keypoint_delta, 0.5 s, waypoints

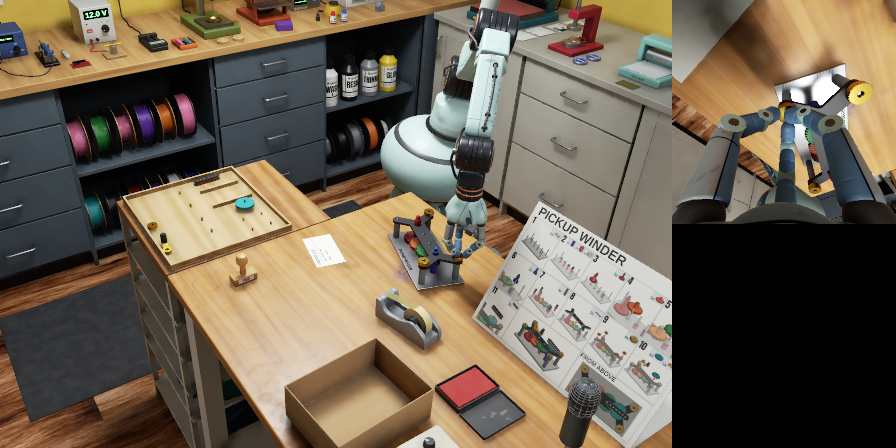R 300 931 1267, -1 100 -2, -83 0 56, 9, tips 0 -13 147, 9 4 145, -9 11 146. Base. Camera 1824, 0 56 83, 100 -1 0

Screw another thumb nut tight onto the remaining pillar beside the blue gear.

R497508499517500487483500513t500500499i530519509m498491500 B500500500
